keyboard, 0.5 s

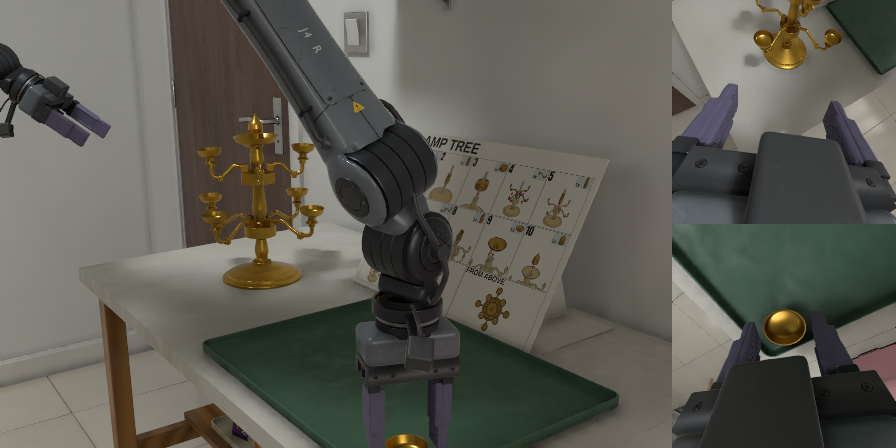R 64 409 710, 0 100 0, 98 0 22, 57. L -454 174 1404, 81 59 -6, -7 0 -100, 94. Base. Camera 450, -1 25 97, 100 2 0

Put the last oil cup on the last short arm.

R> f9 x40
